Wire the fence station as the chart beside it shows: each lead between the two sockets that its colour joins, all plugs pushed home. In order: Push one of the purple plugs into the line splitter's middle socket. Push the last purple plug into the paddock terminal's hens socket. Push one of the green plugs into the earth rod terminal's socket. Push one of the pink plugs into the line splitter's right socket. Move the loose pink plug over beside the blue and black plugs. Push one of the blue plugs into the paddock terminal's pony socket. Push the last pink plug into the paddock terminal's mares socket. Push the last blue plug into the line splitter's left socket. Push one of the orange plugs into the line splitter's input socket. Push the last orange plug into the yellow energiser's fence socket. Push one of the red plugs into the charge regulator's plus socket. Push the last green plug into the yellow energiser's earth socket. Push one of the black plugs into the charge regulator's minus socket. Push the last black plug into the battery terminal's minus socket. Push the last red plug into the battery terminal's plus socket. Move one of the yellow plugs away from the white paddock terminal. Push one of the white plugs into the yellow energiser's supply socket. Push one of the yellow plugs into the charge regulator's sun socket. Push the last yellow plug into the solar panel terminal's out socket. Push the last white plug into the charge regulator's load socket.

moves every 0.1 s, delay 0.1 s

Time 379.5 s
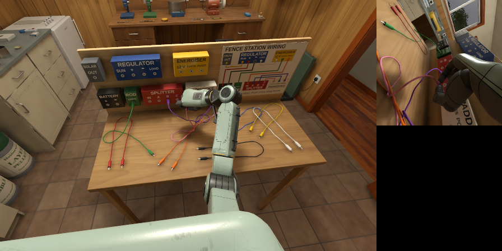C548 R498645409476583550406466510000t522542629i524569631m508554576r487552568e525639304 E583548

R481505508501489503500
R483505510501491502500
R486503512500492502500
R491502513
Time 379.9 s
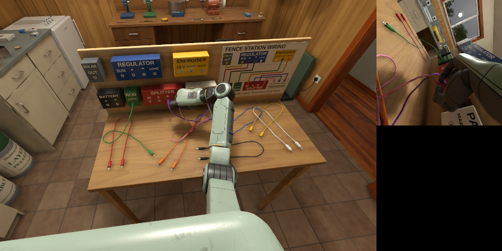C548 R489648414465581547407463495000t522542629i524569631m508554576r487552568e524633310 E583548

R496501513500499501500
R498500510t501506497
R499498508501500500500t501505498i501494497
R499499505i501495497
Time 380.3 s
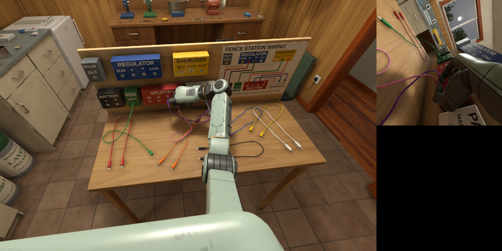C548 R487648419462581545408461492000t522542629i524569631m508554576r487552568e523626316 E583548

R500500503t501503499i501497498m500499501
R500500502r500499501
Rm500499502
Rr500499502
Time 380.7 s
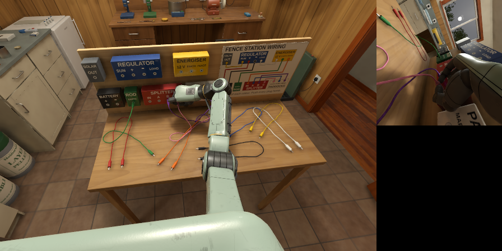C548 R487648420462580546408461492000t522542629i525569630m508554577r487551568e523624317 E583548

hold
hold
R499500500
R499501501
R499500502
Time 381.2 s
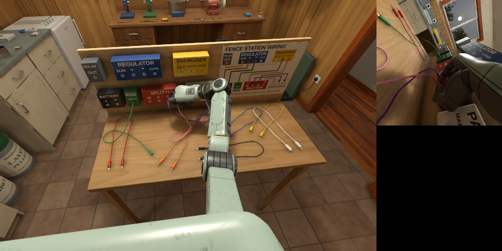C548 R487648421462580546408462492000t522542629i525569630m508553578r487550570e523624317 E583548

R499499502
R500499502
R500500502
R500500502503501500500
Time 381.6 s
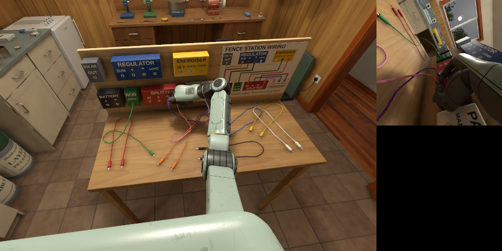C548 R487648422462580546408462492000t522542629i525569630m508553578r487550570e523623318 E583548

R499500501505502500500
R499500501506503501500
R500500502506503501500m500500501
R500500502505501501500
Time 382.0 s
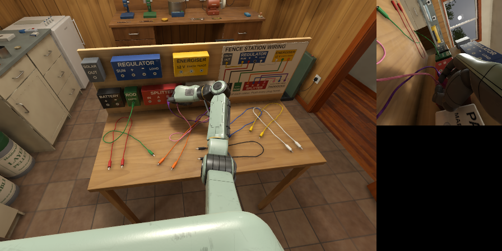C548 R487648423464577553408462492000t523542629i525569630m508553578r487550570e523627316 E583548

R500500502503501500500
hold
hold
hold
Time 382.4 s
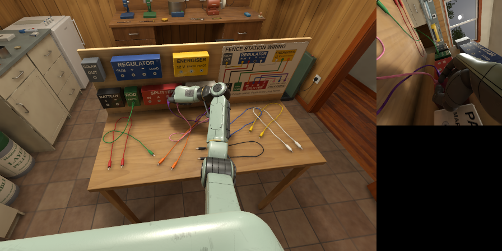C548 R487648423464575556408462492000t523542629i525568630m508553579r487550570e522629314 E583548

Rt500502499i500499499
Rt501500500i500500501
Rt500499500i500501500
Ri500501500
Rt500498500i500502500
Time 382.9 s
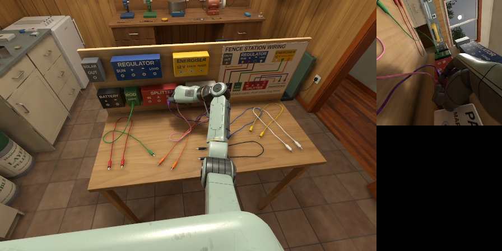C548 R487648423464575556408462492000t523542629i525569630m508553579r487550570e522629314 E583548

Rt500498500i500502500
Rt500495500i499505500
Ri499506500m500499505r500499505
Rt499496500m500500507r500499506
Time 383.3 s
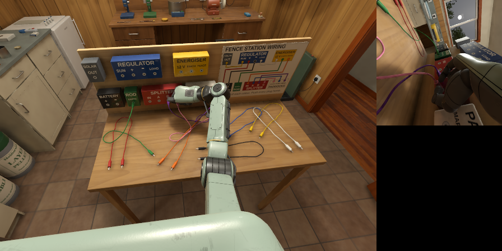C548 R487648423464575556408462492006t523538629i524573630m508553579r487550570e522629314 E583548

Rm500500507r500499507
Rm500500505r500499505
Rm500500504
R499501499502500501500
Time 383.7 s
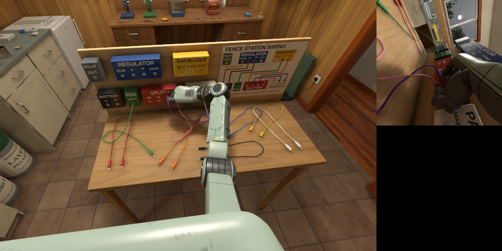C548 R487648423464575556408462492010t522535629i524576630m508552588r487549578e522629314 E583548

R499503498506501501500r500500501
R499505497509503501500
R499505497509503502500
R498504498507502502500
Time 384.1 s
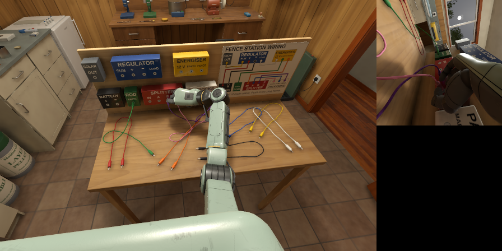C548 R486649423465569564408462491010t522535629i524577630m508553589r487548580e522633310 E583548

R499502499
hold
hold
Rt500504500i500497501
Rt500505500i500496501
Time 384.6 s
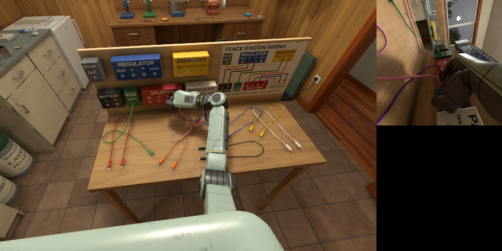C548 R486650423465565567409461490010t522535629i524577630m508553589r487548580e521637307 E583548

Ri500495500
Ri500494500
Ri501495500
Rt500501500i501495500
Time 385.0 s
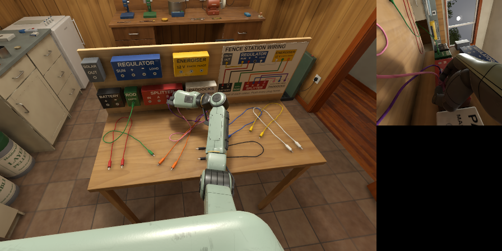C548 R486650423465565567409461490003t522540629i524571631m508553589r487548580e521637307 E583548

Rt500499499i500499499
Rt500503498i500496498m500500499r500500499
Rt501507496i501493496m500500496r500500496
Rt502510496i502491495
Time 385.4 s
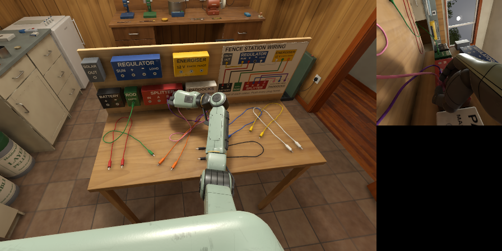C548 R486650423465565567409461490002t522539628i524568631m508553589r487548579e521637307 E583548

Rt501509496m500500496r500500496
Rt501510497i501491496m500500496r500500497
Ri501491496m500500496r500500497
Rm500500496r500501497
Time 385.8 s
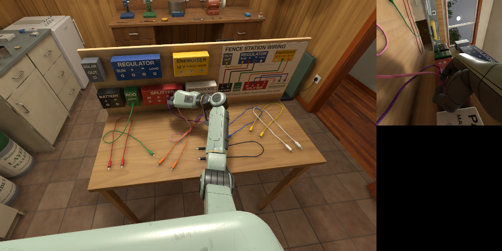C548 R486650423465565567409461490000t522541628i525567630m508553584r487549574e521637307 E583548

Rt502509496m500500496r500501497
hold
Rm500500497r500501497
hold
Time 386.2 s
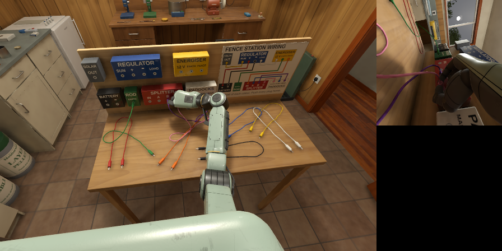C548 R486650423465565567409461490000t522541628i525567631m508553578r487550570e521637307 E583548

Rm500501498r500501498
hold
R501498501r500501499
R501497501
R501497501
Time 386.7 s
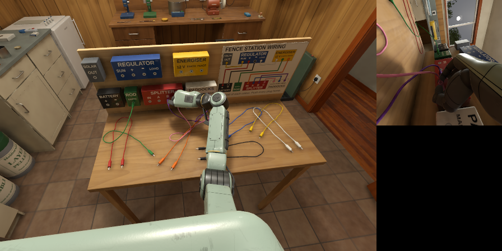C548 R486649423465565567409461490000t522541628i525567631m508554576r487551568e521637307 E583548

R500497502
R500497502
R500498502
R500498503
